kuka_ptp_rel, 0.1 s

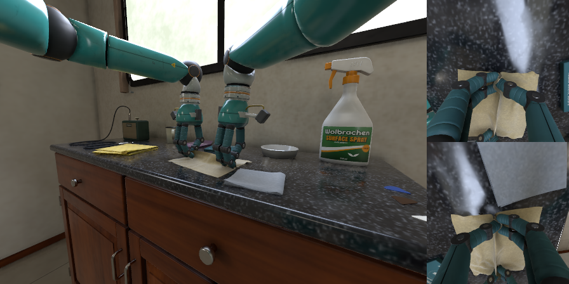R joints 128 -16 -41 9 62 -90 -123, 524 233 835, -1 9 -100, -99 12 2, 0, tips 0 -4 141, 12 6 143, -12 6 144. L joints 106 85 -78 89 -81 84 21, 550 383 834, -2 0 -100, 99 -12 -2, 0, tips 0 5 141, 12 -6 144, -12 -6 144. Torso joints 357. Head 33 8. Camera 169 50 939, 83 54 -14, 55 -84 0

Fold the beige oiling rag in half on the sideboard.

R: PTP_REL {A1 -1.52, A2 3.66, A3 -8.10, A4 8.72, A5 6.41, A6 -0.55, A7 5.17}
L: PTP_REL {A1 0.49, A2 0.38, A3 0.27, A4 0.25, A5 0.11, A6 0.40, A7 0.05}
